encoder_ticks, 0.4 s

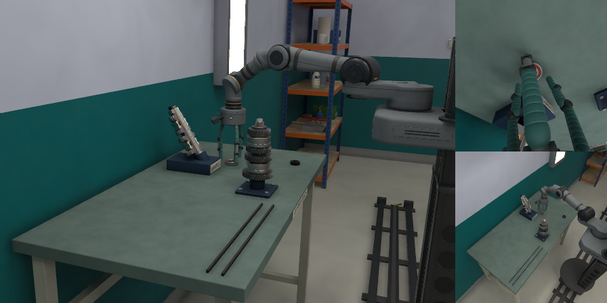R joints 1 15 76 50 -17 63 49, 696 -139 33, 0 0 -100, -99 -14 0, 76. Torso joints 804. Base. Camera 116 1547 516, 32 -91 -25, -94 -34 2
2057,2220,2913,2615,1851,2767,2607,76,804,0,0,2048

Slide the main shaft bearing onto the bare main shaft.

2061,2215,2938,2596,1854,2757,2611,76,804,0,0,2048
